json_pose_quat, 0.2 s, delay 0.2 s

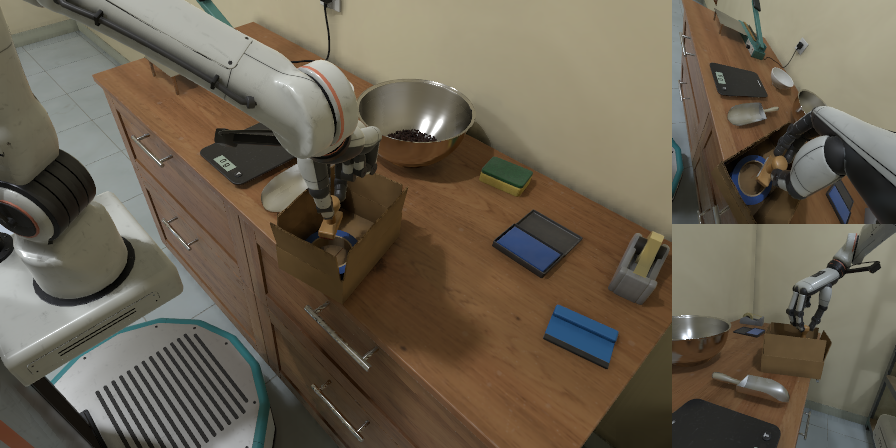R 411 -268 158, 5 -3 -100, 79 62 3, 20, tips 22 45 176, 34 86 178, 9 87 177, -14 61 79, -31 60 72. Camera 35 -706 681, 47 53 -71, 75 -67 0
{"arm": {"position": [0.411, -0.268, 0.158], "rotation": [0.030, 0.437, 0.899, 0.000], "gripper": 0.020, "thumb": [0.022, 0.045, 0.176], "index": [0.034, 0.086, 0.178], "middle": [0.009, 0.087, 0.177], "ring": [-0.014, 0.061, 0.079], "little": [-0.031, 0.060, 0.072]}}

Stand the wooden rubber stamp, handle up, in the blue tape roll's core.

{"arm": {"position": [0.410, -0.268, 0.106], "rotation": [0.031, 0.438, 0.899, -0.001], "gripper": 0.006, "thumb": [0.023, 0.059, 0.172], "index": [0.033, 0.079, 0.175], "middle": [0.009, 0.080, 0.175], "ring": [-0.015, 0.061, 0.079], "little": [-0.030, 0.059, 0.072]}}
